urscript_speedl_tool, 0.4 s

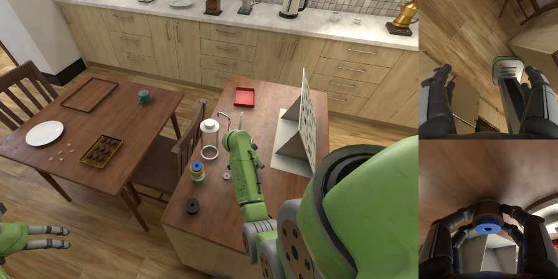R 191 766 505, 39 89 24, -54 0 84, 40, tips 19 -28 146, 18 28 146, -18 28 146, -18 -29 146. L -452 594 116, 0 100 0, 88 0 47, 126, tips 18 74 147, 18 -74 147, -18 -74 147, -18 74 147. Base. Head -28 50. Camera 796, 0 77 64, 100 0 0

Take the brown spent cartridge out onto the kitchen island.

speedl(in_tool([0.004, 0.000, 0.008, 0.00, 0.00, 0.00]), a=5) # right
rq_move(204) # right
set_thumb([0.001, -0.004, 0.002]) # right
set_index([0.000, 0.007, 0.004]) # right
set_middle([0.000, 0.007, 0.003]) # right
set_ring([0.000, -0.007, 0.003]) # right
speedl(in_tool([0.000, 0.000, 0.000, 0.00, 0.00, 0.00]), a=5) # left
rq_move(0) # left
set_thumb([0.000, 0.000, 0.000]) # left
set_index([0.000, 0.000, 0.000]) # left
set_middle([0.000, 0.000, 0.000]) # left
set_ring([0.000, 0.000, 0.000]) # left
set_base([0.000, 0.000, 0.000])
set_head([0.00, 0.00])
